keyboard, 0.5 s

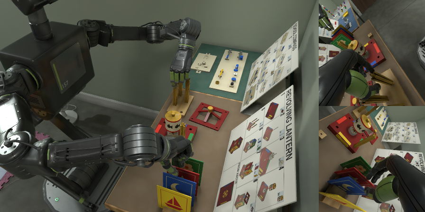R 34 589 428, 29 95 -12, 38 0 92, 14, tips 14 32 124, 23 62 125, 6 61 125, -10 40 66, -21 39 59. L 56 620 868, 0 100 0, 38 0 93, 15, tips 15 -25 124, 15 -68 126, 6 -44 75, -10 -40 66, -21 -39 60. Base. Camera 1540, -2 65 76, 100 2 0

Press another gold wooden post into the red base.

L> a3 f3 s2 x9 thumb 1 -9 -2 index 1 9 -2 middle 0 0 -2 ring 0 -1 -2 little 0 -1 -2
